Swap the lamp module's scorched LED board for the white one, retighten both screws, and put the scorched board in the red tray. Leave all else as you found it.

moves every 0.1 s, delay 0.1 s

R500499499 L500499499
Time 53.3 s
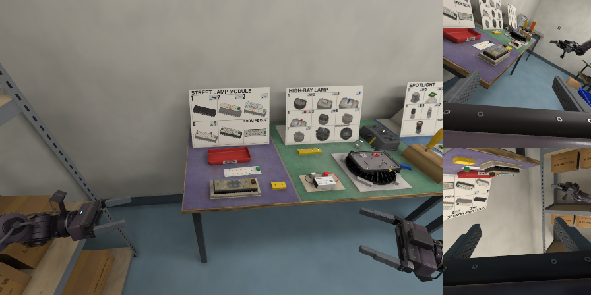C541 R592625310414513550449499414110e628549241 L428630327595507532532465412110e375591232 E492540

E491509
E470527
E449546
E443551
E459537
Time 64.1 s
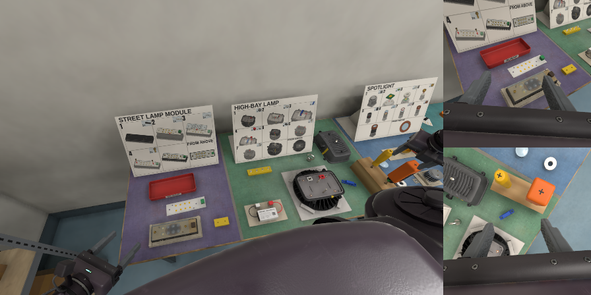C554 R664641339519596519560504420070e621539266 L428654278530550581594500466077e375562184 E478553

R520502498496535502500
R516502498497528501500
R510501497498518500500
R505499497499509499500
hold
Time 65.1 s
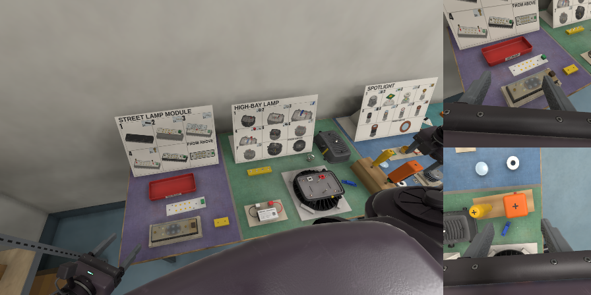C554 R672642338522597504520500402070e620546276 L428655277529550582594500467077e376562183 E478553

R499498498
hold
hold
hold
R503507500500498500500
R507516501500496500500
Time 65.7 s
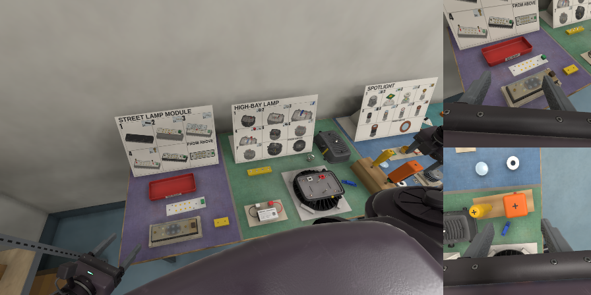C554 R672642338522597505520500402070e620547277 L428654277529550582594500467077e376562184 E478553

R510521501500496500500
R510523501501496500500
R508525501
R506525500500499500500
R505526500
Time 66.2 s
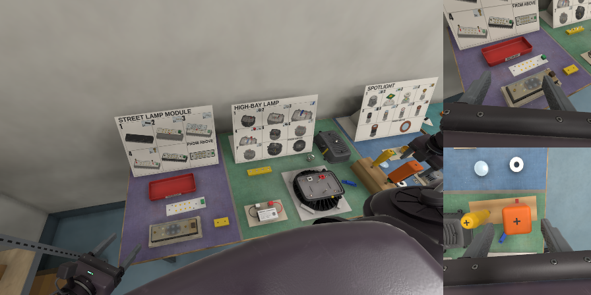C554 R677656339521598506526500403070e617554285 L428654277529550582594500467077e376562183 E478553

R505526500
R505521500
R503515500
R501507499
hold
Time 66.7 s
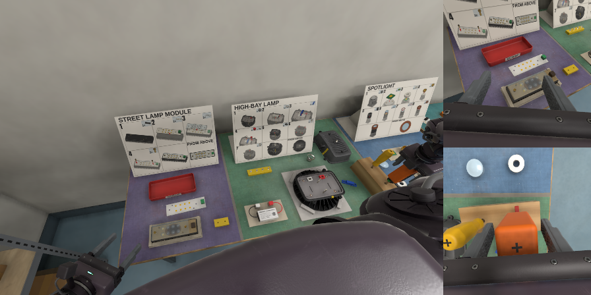C554 R679667340521598506526500404070e614563291 L428654277529550582594500467077e376562183 E478553

R500498498
R500498499500500500460
R499499499500500500460
R499499499500500500460
hold
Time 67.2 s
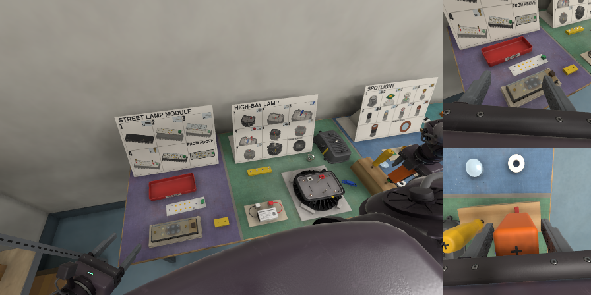C554 R679668340521598506526500403070e614563291 L428655277529550582594500467077e376562183 E478553

hold
hold
hold
hold
R499499498501500500460
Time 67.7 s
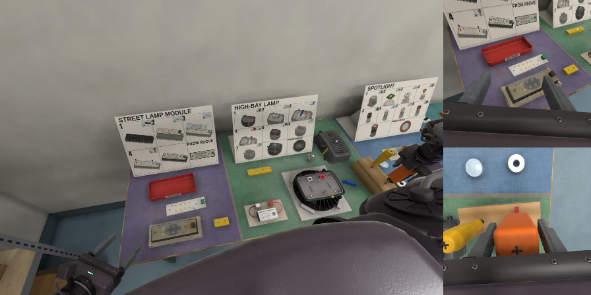C554 R680667340521598506526500404046e614563291 L428654277529550582594500467077e376562183 E478553

R499499498501500500460
R499499499500500500490
R499499499500500500490
R499498499500500500490
R500491499
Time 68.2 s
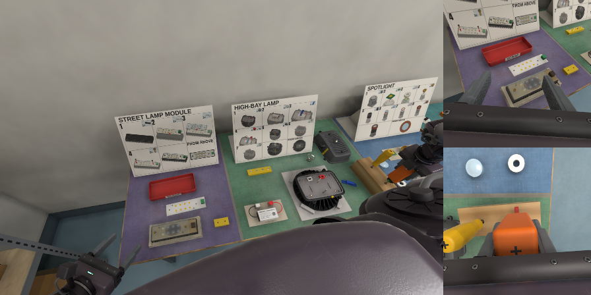C554 R679667340521598506526500403042e614563291 L428654277529550582594500467077e376562183 E478553

R500482499
R500471498
R499465498
R499463498
R500466497
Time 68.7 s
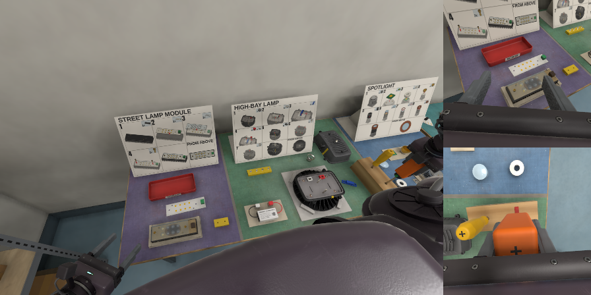C554 R679653340521597506526500403042e617555285 L428654277529550582594500467077e375562183 E478553

R500475498
R499484499
R499492499
hold
hold
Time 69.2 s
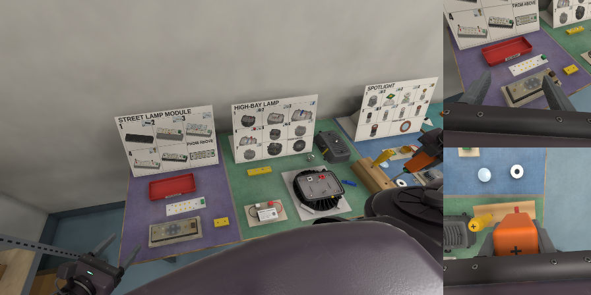C554 R680646340521598506526500404042e618552283 L428654277529550582594500467077e375562183 E478553

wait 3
R499497498
hold
hold
R498498498
hold
hold
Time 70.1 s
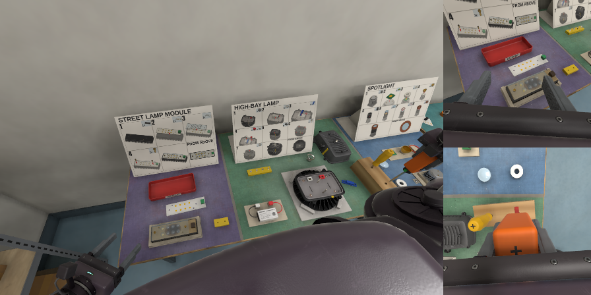C554 R680646340521598506526500403042e618552282 L428654277529550582594500467077e375562183 E478553

R496488499500497499500
R490479499500494499500
R480478499500492500500
R470483501500490501500e505489479
R459491503500487500500e505493479
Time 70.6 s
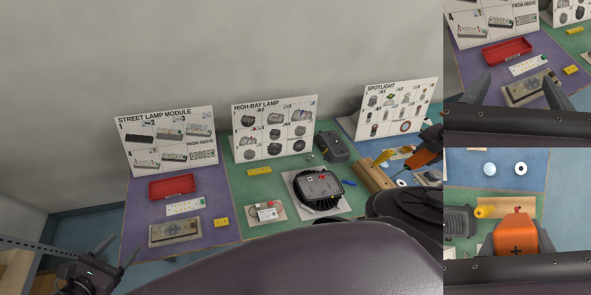C554 R671638340521597508538500407042e620546274 L428654277529550582594500467077e375562184 E478553

R450497504500486500500e504493478
R445499504501486501500e502490484
R444499504500485501500e501493488
R444498504500485500500
R444498504500485500500
